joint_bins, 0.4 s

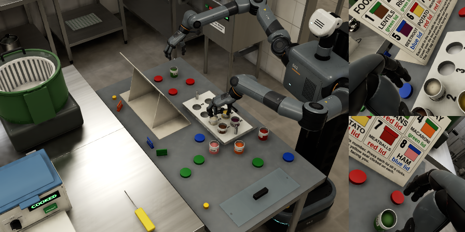R joints 47 118 -60 95 121 -43 -12, 497 -605 143, 0 0 -100, 100 0 0, 70, tips 17 3 124, 28 90 124, 6 90 125, -13 40 67. L joints 98 43 -80 99 -108 62 -122, 511 -98 123, 1 -1 -100, -89 45 -1, 59, tips 17 -9 124, 27 -85 125, 6 -84 125, -13 -40 66. Torso joints 583. Base. Camera 1240 1019 1349, -29 -67 -68, -90 43 -3

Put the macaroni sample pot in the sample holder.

128 128 128 128 128 128 128 186 128 128 128 128 128 128 128 128 128 128 128 128 118 179 128 167 131 125 124 164 128 128 128 128 128 128 128 128 128 128 128 128 128 128 128 128
